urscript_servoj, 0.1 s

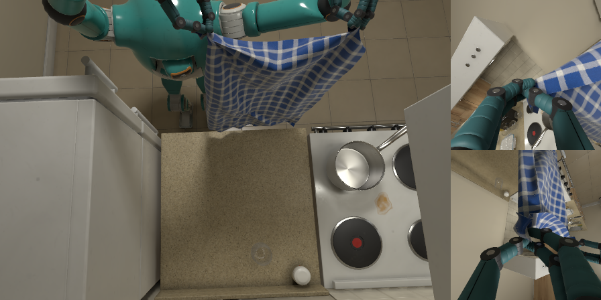R joints 168 31 -57 52 -76 92 116, 329 149 631, 56 58 -59, -76 64 -9, 0, tips 0 -1 144, 12 11 144, -12 3 147. L joints 147 103 -39 94 -100 105 -115, 327 459 628, 97 11 -20, -7 -67 -74, 0, tips 0 0 142, 12 6 143, -12 -4 147. Torso joints 442. Camera 684 184 1152, -19 0 -98, 4 100 -1
servoj([2.9329, 0.5342, -0.9863, 0.9066, -1.3300, 1.6024, 2.0292]) # right
rq_move(255) # right
set_thumb([0.000, -0.001, 0.144]) # right
set_index([0.012, 0.011, 0.144]) # right
set_middle([-0.012, 0.003, 0.147]) # right
servoj([2.5628, 1.7940, -0.6784, 1.6457, -1.7428, 1.8292, -2.0107]) # left
rq_move(255) # left
set_thumb([0.000, 0.000, 0.142]) # left
set_index([0.012, 0.006, 0.143]) # left
set_middle([-0.012, -0.004, 0.147]) # left
set_torso([0.442])

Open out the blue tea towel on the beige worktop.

servoj([2.8575, 0.5869, -0.8862, 1.0862, -1.3299, 1.6040, 2.0508]) # right
set_thumb([0.000, 0.023, 0.127]) # right
set_index([0.012, -0.004, 0.137]) # right
set_middle([-0.012, -0.021, 0.133]) # right
servoj([2.5720, 1.8442, -0.6650, 1.6868, -1.6912, 1.8896, -2.0039]) # left
set_thumb([0.000, -0.019, 0.129]) # left
set_index([0.012, 0.021, 0.133]) # left
set_middle([-0.012, 0.018, 0.134]) # left
set_torso([0.441])
